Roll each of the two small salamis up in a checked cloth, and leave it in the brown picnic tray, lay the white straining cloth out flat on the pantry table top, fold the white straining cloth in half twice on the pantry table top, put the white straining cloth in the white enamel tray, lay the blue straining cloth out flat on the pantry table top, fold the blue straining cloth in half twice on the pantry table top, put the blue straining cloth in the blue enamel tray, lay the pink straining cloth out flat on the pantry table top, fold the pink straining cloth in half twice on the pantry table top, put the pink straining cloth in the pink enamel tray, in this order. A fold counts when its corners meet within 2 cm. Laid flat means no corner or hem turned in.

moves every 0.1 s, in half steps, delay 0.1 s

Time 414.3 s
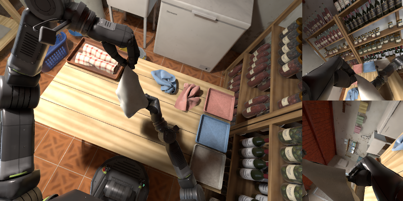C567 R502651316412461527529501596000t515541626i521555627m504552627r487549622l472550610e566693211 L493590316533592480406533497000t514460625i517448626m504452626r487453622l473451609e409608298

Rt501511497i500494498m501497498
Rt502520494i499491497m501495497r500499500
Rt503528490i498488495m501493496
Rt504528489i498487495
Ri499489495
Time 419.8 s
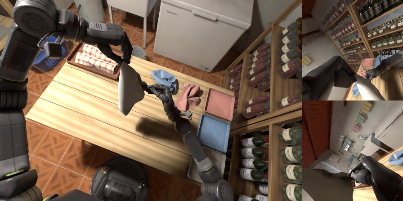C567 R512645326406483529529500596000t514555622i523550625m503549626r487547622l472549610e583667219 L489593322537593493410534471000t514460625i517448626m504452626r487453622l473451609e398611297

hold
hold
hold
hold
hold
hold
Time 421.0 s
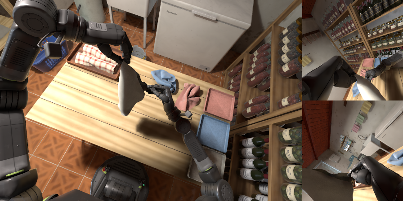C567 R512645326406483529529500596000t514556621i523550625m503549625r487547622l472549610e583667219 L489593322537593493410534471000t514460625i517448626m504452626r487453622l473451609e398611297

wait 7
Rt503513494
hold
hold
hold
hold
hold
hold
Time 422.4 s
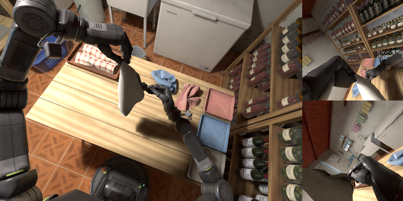C567 R512645326406483529529500596000t514556621i523550625m503549625r487547622l472549610e583667219 L489593322537593493410534471000t514460625i517448626m504452626r487453622l473451609e398611297

hold
R504494496500500494500 L497502500501496501500
R513490495497502486500 L496508502501492501500
R522484493495502479500 L495512506501488501500
R528482490495502473500 L493514507501486499500
R528482490495502473500 L493516507501484499500
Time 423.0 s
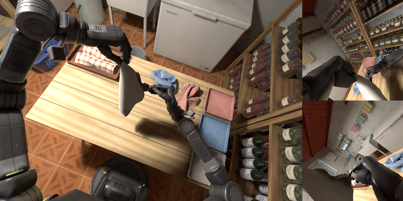C567 R515644325405494530530500595000t514556621i523550625m503549625r487547622l472549610e588658219 L488596324537593496412533466000t514460625i517448626m504452626r487453622l473451609e397611297

R527482492493502472500 L492516506503484500500e480500495
R527482492493502472500 L490516507501484501500
R528482490495504470500 L490514507501484501500
R527482492495504470500 L492516509501484501500
R528482493495502470500 L493516507503484500500
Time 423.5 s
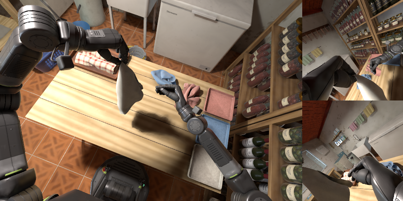C567 R522641323407519532532497595000t513558621i522550625m504546624r487547622l472549610e594633216 L487600327536593503418533454000t515460625i517448626m504453626r487453622l473451609e392613296

R525484493493502472500 L493516507503484500500
R524484492493502472500t501486504i499501501m500505502r500504500l501504500 L493518507501482501500
R518480489495502470500 L495518506501484501500
R517478488497502470500 L494520503501486499500
R512476487500504470500t501488503m500504501 L496522504501486499500
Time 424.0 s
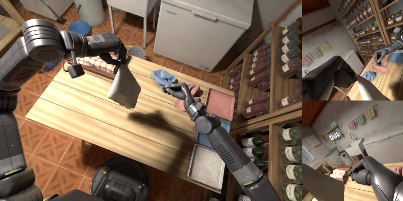C567 R529638322415542532533494594000t514555621i523552626m504546624r487550622l473552610e593611212 L485605329535593509425534443000t515460625i517448626m504453626r487453622l473451609e388614295

R511478488500504470500i498499499 L497524503501486499500
R509476487500504470500t501492503i498497499 L499524504501486499500
R511476485500502470500t502501500i498494497m500503501 L499526504501484499500
R509474487502502472500t502504498i498492496m500502501 L499526504501484499500
R509476487502504472500t502500500i498494497m500503502 L499526501500486500500e491504498
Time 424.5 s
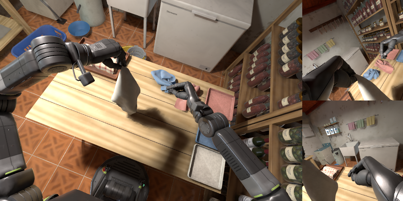C567 R533633319430562535533485593000t514555620i522550625m504545622r487551622l473553610e585591208 L485612331535593515434535434000t515460625i517448626m504453626r487453622l473451609e385616295

R508476486502504472500t502503498i498492497m500501501 L499526501500486500500e494500497
R506476484500502470500t503506498i498491497e458446483 L497524503503486500500
R508476486500502470500t503504498i498492497e472464483 L499526501503486500500
R509476487502504472500t502501499i499494497m500502501e480474484 L499524501501486499500
R509478487502504472500t502497501i499495498m500503502e482478484 L500526503501486499500
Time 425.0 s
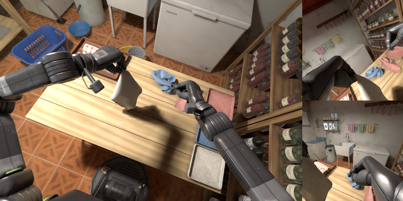C567 R536628316449578537530475592000t514556620i522550625m504545622r487551622l473553610e575576204 L485619332533592520443536427000t515460625i517448626m504453626r487453622l473451609e384618294

R509478487500504473500t502502499i499493497m500502501e484478485 L500526503501486499500
R507478490501502479500t503505498i498492497m500501501e490484488 L499518501500490500500
R505486491501502484500t503504498m500502501e494492492 L499510499500494500500
R501494493t502503499i498493497 L499504499500496500500
Rt502502499i498493497 L501500499
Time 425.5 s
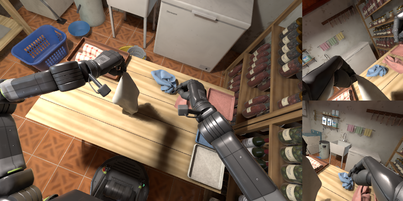C567 R539625314465585539527469591000t514556620i522550625m504544622r487551622l473553610e572572200 L484625334532592523450537422000t515460625i517448626m504453626r487453622l473451609e383619294

hold
R500498497t503503499 L500498497
Ri499492497
hold
Rt502502499i498493497
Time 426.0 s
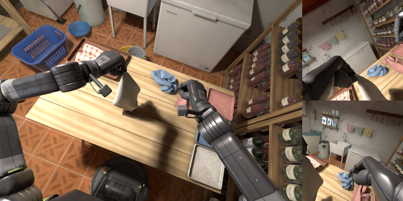C567 R539625314466585539527469591000t514556620i522550625m504545622r487551622l473553610e572572200 L485625334532592523450537422000t515460625i517448626m504453626r487453622l473451609e384620294

Rt502500500i498494498m500502502
Rt502501500
Ri498493497
Rt502497501i498495498m500504502
Rt502495502i499496498
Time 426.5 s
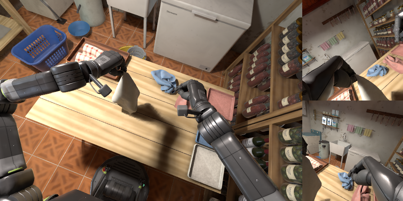C567 R539625314466585539527469591000t514555620i522550626m504544622r487551622l473553610e572572200 L484625334532592523450537422000t515460625i517448626m504453626r487453622l473451609e384620294

Rt502498501i499495498
Rt502501499i499493497m500503502
Rt502503499i498493497
Rt502502499
R499500499500500503500t502501500i499494498m500503502r500501500l499501500 L500494497500502500500
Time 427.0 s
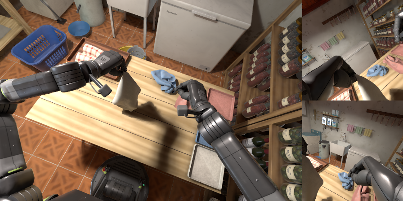C567 R539625314465585539527469591000t514556620i522550625m504544622r487551622l473553610e572572200 L484625334532592523450537422000t515460625i517448626m504453626r487453622l473451609e384620294

R496506499499498510500t502490503i500503500m499511503r500508500l499506500e523522505 L501488496500508500500
R493514502499498518500t501474505i499514501m499520504r500517500l499514500e541542508 L501480493499512499500
R494520503501498525500t501468505i499519501m499523504r500519500l500517500e550556511 L502474491499518499500
R493524505501496531500t501467506i499521501m499521504l500511500e551562512 L504470493497520500500
R492524503501496534500t501467508i499518502l501508499e549564512 L504468493497522500500
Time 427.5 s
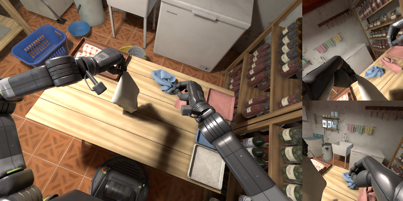C567 R537628315453580538530474592000t515554617i522556624m504548619r487568622l472568610e578579202 L485621333534592519443537427000t515460625i517448626m504453626r487453622l473451609e383619294

R490526505500496535500t499480503m500514503e543564512 L502468491496522499500
R489526503500496533500e540568513 L501470490497522497500
R489526503500496533500e537574513 L500470492497522497500
R489526503501496534500e534576513 L501468493496522499500
R489528503500496535500e529576513 L502468491497522500500
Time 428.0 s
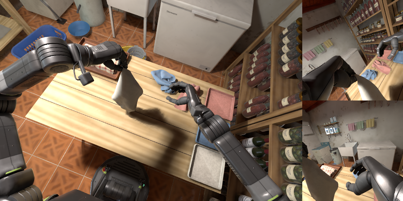C567 R533634316431562536533483593034t515522624i521571626m504571625r487571622l473573609e589596205 L486614331538592509430535438000t515460625i517448626m504453626r487453622l473451609e384618294

R489528503499496534500e526576510 L504466490497524500500
R487530505500496533500 L502472491497522500500
R486528503500496533500 L501470493496522499500
R483528504501496534500 L501470493499522499500
R482526502504498534500 L501470493499522499500
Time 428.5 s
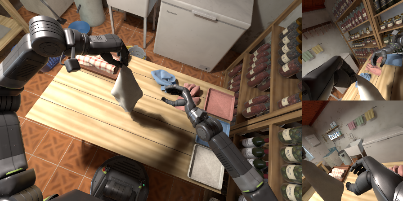C567 R530641318414539533533494594034t515522624i521571626m504571625r487571622l473573609e596616208 L487606329539592499419533452000t515460625i517448626m504453626r487453622l473451609e389616296

R477526501507498534500 L502472491500520500500
R473524500508498532500 L502474491500520500500
R470528500508496532500 L502476491500522500500
R469526501508496532500 L501476493500522500500
R470528500510498534500 L501474493500520500500
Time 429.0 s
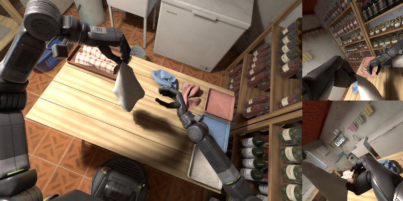C567 R523647319406511532532498595034t515522624i521571626m504571625r487571622l473573609e596642210 L488600327538592491411534468000t514460625i517448626m504453626r487453622l473451609e395615297

R470524500510498534500 L500476492500520500500
R470526500508498532500 L501476490500520500500
R470526500508498532500 L501474490500522500500
R469526501510498534500 L502474491500522500500
R470526503508498535500 L502474491500520500500
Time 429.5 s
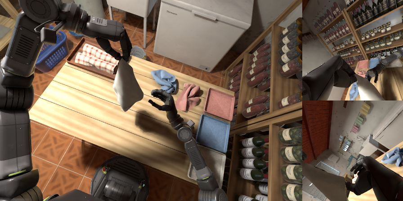C567 R516653319406482530530499595034t515522624i521571626m504571625r487571622l473573609e583676210 L488594325536592484407533485000t514460625i517448626m504453626r487453622l473451609e402611298

R472524501507498531500 L502476491500518500500
R479516499507498522500 L501482493499514501500
R487510499505500515500 L500488494501510501500
hold
hold
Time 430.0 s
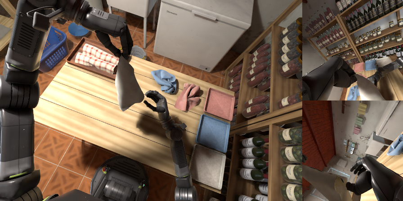C567 R512657320412461527529500596034t515522624i521571626m504571625r487571622l473573609e560698209 L488590324533592480406533497000t514460625i517448626m504452626r487453622l473451609e410607298

hold
hold
hold
hold
L501498496
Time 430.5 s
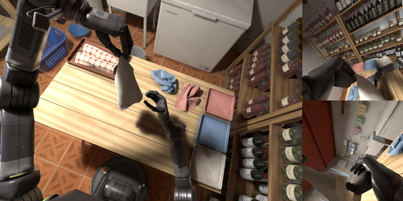C567 R512657320412461527529500596034t515522624i521571626m504571625r487571622l473573609e560698209 L488590324533592480406533498000t514460625i517448626m504452626r487453622l473451609e410607298

hold
hold
hold
hold
hold
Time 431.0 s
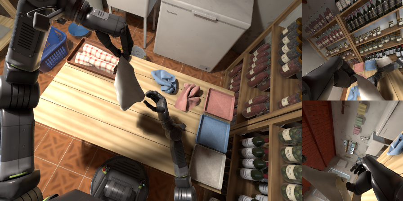C567 R511657320412461527529500596034t515522624i521571626m504571625r487571622l473573609e560698209 L489590324533592480406533497000t514460625i517448626m504452626r487453622l473451609e410607298

L500498497
hold
hold
hold
hold
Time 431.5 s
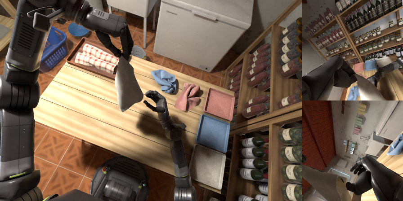C567 R511657320412461527529500596034t515522624i521571626m504571625r487571622l473573609e560698209 L489590324533592480406533497000t514460625i517448626m504452626r487453622l473451609e410607298

hold
hold
hold
hold
hold
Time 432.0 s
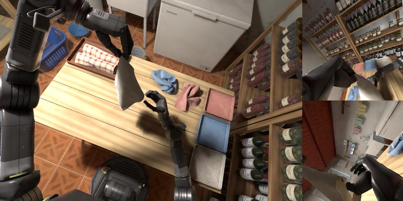C567 R511657320412461527529500596034t515522624i521571626m504571625r487571622l473573609e560698209 L489590324533592480406533497000t514460625i517448626m504452626r487453622l473451609e410607298

hold
hold
hold
hold
hold
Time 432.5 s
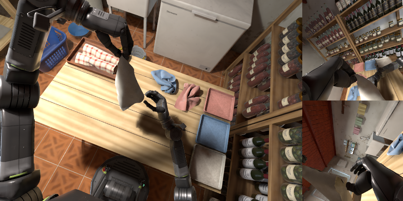C567 R511657320412461527529500596034t515522624i521571626m504571625r487571622l473573609e560698209 L489590324533592480406533497000t514460625i517448626m504452626r487453622l473451609e410607298

hold
hold
hold
hold
hold
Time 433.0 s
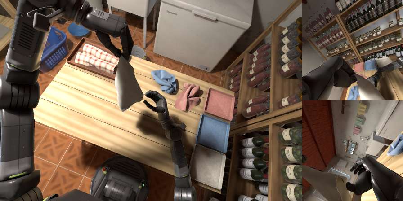C567 R511657320412461527529500596034t515522624i521571626m504571625r487571622l473573609e560698209 L489590324533592480406533497000t514460625i517448626m504452626r487453622l473451609e410607298

hold
hold
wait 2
R486492498
R472484501
R463478501
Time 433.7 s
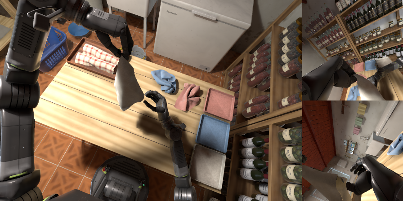C567 R511657320412461527530500596034t515522624i521571626m504571625r487571622l473573609e560698210 L489590324533592480406533497000t514460625i517448626m504452626r487453622l473451609e410607298

R467480500
R480488498
R493494499
hold
R500498497
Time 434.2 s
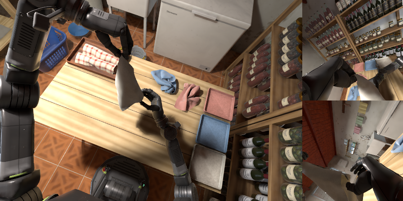C567 R504654320412461527529500596034t515522624i521571626m504571625r487571622l473573609e560696213 L488590324533592480406533497000t514460625i517448626m504452626r487453622l473451609e410607298

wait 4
R503498497
hold
hold
hold
R493496502
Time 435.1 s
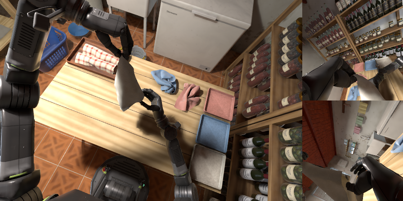C567 R505654320412461527529500596034t515522624i521571626m504571625r487571622l473573609e560696212 L489590324533592480406533497000t514460625i517448626m504452626r487453622l473451609e410607298

R486494503
R479490508
R476488508
R475488509
R475490509
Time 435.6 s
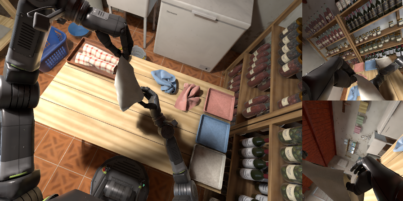C567 R500652322412461527529500596034t515522624i521571626m504571625r487571622l473573609e559695215 L488590324533592480406533497000t514460625i517448626m504452626r487453622l473451609e410607298

R475488509
R475488509
R480490506
R487492505
hold
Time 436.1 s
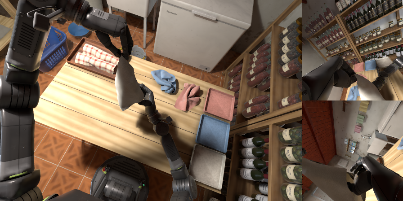C567 R494650325412461527529500596034t515522624i521571626m504571625r487571622l473573609e558693220 L488590324533592480406533497000t514460625i517448626m504452626r487453622l473451609e410607298

hold
hold
Rt500506500i500494500m500495500r500494500l500495500
hold
R500498497t500506500i500493500m500495500r500494500l500495500
Rt500505500i500493500m500495500r500494500l500495500
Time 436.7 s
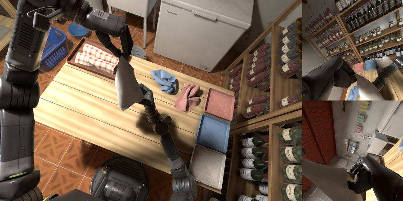C567 R494650325412461527529500596024t515527624i521566626m504567625r487566622l473569609e558693221 L488590324533592480406533497000t514460625i517448626m504452626r487453622l473451609e410607298

Rt500504500i500493500m500495500r500494500l500495500
Rt500504500i500493500m500494500r500494500l500496500
Rt500504500i500493500m500494500r500494500l500496500
Rt500504500i500493500m500494500r500494500l500496500
Rt500505500i500493499m500494500r500494500l500496500
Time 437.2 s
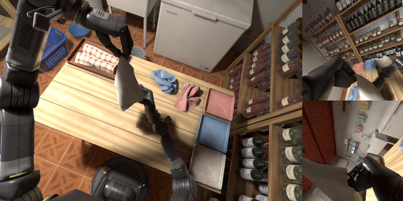C567 R494650325412461527529500596009t515533624i521556626m504559626r487558622l472563609e558693221 L488590324533592480406533497000t514460625i517448626m504452626r487453622l473451609e410607298

Rt500505500i500492499m500494500r500494499l500496500
Rt500505500m500494500r500494499l500496500
Rt500505500i500496499m500494500r500494500l500496500
Rt500506500m500494500l500496500
Rt500508499l500496500
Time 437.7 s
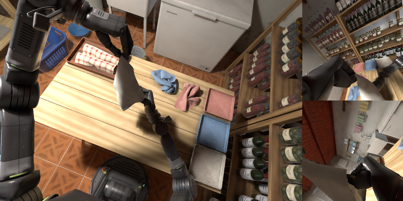C567 R494650325412461527529500596000t515537625i522549625m504549626r487548622l472556609e558693221 L488590324533592480406533497000t514460625i517448626m504452626r487453622l473451609e410607298

Rm501498499l500495500
Rt501511497i499493498m501496498l500495500
Rt502517494i498490496m501494497
Rt502522491i498487495m501493496
hold
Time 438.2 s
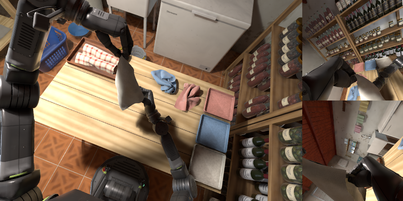C567 R494650325412461527529500596000t515539625i521550626m504548626r487547622l472550609e558693221 L488590324533592480406533497000t514460625i517448626m504452626r487453622l473451609e410607298

R504496498500500497500 L500498497500498500500
R509492502498500496500 L499500499500494500500
R516486506498500493500t502521492 L499502499500490500500
R523484510498500490500 L497504497501486501500
R526484510497500489500 L496506499503484500500e467504497
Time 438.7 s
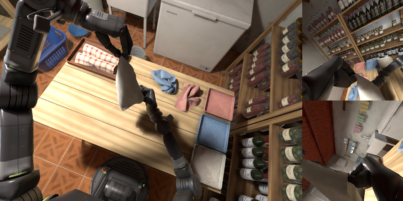C567 R496649327411465528529500596000t515539625i523548625m505548626r487547622l472549609e562690222 L488590324534592482406533493000t514460625i517448626m504453626r487453622l473451609e408608298

R527484512495500487500 L496506499503484500500
R527482512495500487500 L496504499503484500500
R527482512495500487500 L497504500503484500500
R527482512497500486500 L496504502501484499500
R527482512498500487500 L496506499501484499500
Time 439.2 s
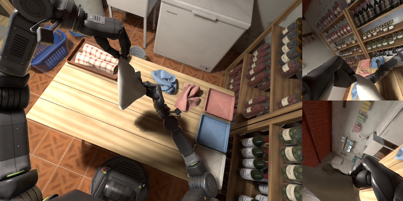C567 R503646330407476529529501596000t515539625i523548625m505548626r487547622l472549609e573676225 L487592325536593489408533480000t514460625i517448626m504453626r487453622l473451609e401609297

R523486510497500489500 L496504499503486500500
R516488506497500492500 L499502499501488501500
R509492502
R503496500 L500498497
R501496499
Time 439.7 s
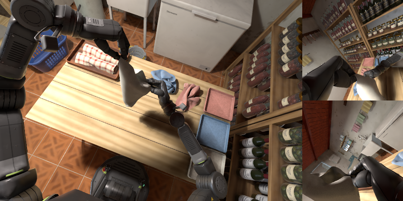C567 R507643333406483529529501596000t515539625i523548625m505548626r487547622l472549609e579667227 L487594326537593493410533471000t515460625i517448626m504453626r487453622l473451609e397610297

hold
hold
hold
hold
hold
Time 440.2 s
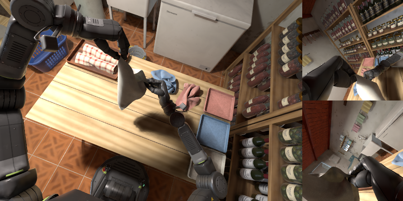C567 R507643333406483529529500596000t515539625i523548625m505548626r487547622l472549609e579667227 L487594326537593493410533471000t515460625i517448626m504453626r487453622l473451609e397610297

hold
hold
hold
hold
hold
